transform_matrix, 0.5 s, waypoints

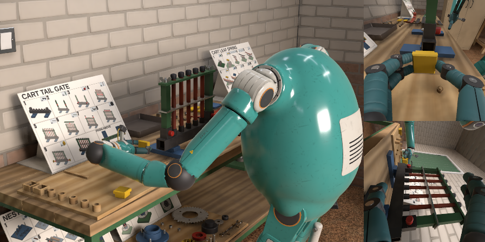R 287 -174 963, 23 95 21, -24 -16 96, 126, tips 0 -75 146, 12 74 147, -12 74 147. L 441 247 923, 5 -98 -20, -100 -5 0, 34, tips 0 26 145, 12 -25 146, -12 -25 146. Base. Camera -721 1568 1523, 58 -77 -28, -80 -60 -1
right matrix: -0.944 -0.235 0.230 0.287 0.270 -0.155 0.950 -0.174 -0.188 0.959 0.210 0.963; gripper: 0.126; thumb: 0.000 -0.075 0.146; index: 0.012 0.074 0.147; middle: -0.012 0.074 0.147
left matrix: 0.009 -0.999 0.053 0.441 -0.204 -0.054 -0.977 0.247 0.979 -0.002 -0.205 0.923; gripper: 0.034; thumb: 0.000 0.026 0.145; index: 0.012 -0.025 0.146; middle: -0.012 -0.025 0.146
base: 0.000 0.000 0.000

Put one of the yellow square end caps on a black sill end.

right matrix: -0.944 -0.235 0.231 0.287 0.271 -0.155 0.950 -0.174 -0.187 0.960 0.210 0.963
left matrix: -0.007 -0.999 0.037 0.435 -0.144 -0.035 -0.989 0.213 0.990 -0.012 -0.143 0.906; gripper: 0.020; thumb: 0.000 0.007 0.138; index: 0.012 -0.012 0.142; middle: -0.012 -0.011 0.142
